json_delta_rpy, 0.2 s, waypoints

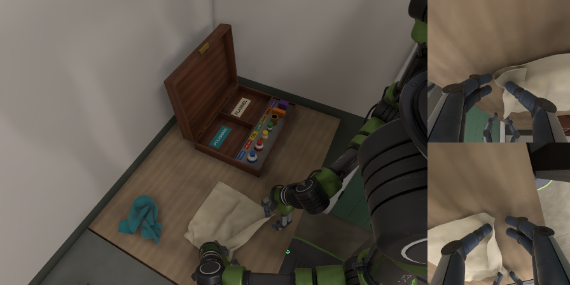R 250 10 28, 7 16 -98, -93 37 0, 23, tips 0 -20 146, 12 19 147, -12 19 146. L 318 196 26, -20 -39 -90, 89 -46 0, 22, tips 0 20 145, 12 -20 147, -12 -19 147. Base. Camera 190 446 983, 33 -52 -79, -87 -50 -3

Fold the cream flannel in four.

{"right": {"position": {"x": -13.5, "y": 0.3, "z": 11.7}, "rotation": {"roll": 0.0, "pitch": 0.1, "yaw": 0.0}, "thumb": {"thumb_x": 0.0, "thumb_y": -0.8, "thumb_z": 0.0}, "index": {"index_x": 0.0, "index_y": -0.1, "index_z": 0.1}, "middle": {"middle_x": 0.0, "middle_y": 0.1, "middle_z": 0.0}}, "left": {"position": {"x": -11.0, "y": 8.5, "z": 11.6}, "rotation": {"roll": 0.1, "pitch": 0.1, "yaw": -0.1}, "thumb": {"thumb_x": 0.0, "thumb_y": 0.3, "thumb_z": 0.2}, "index": {"index_x": 0.0, "index_y": -0.1, "index_z": 0.3}, "middle": {"middle_x": 0.0, "middle_y": -0.1, "middle_z": -0.1}}, "base": {"forward": 0.0, "left": -0.1, "turn_left": 0.0}}
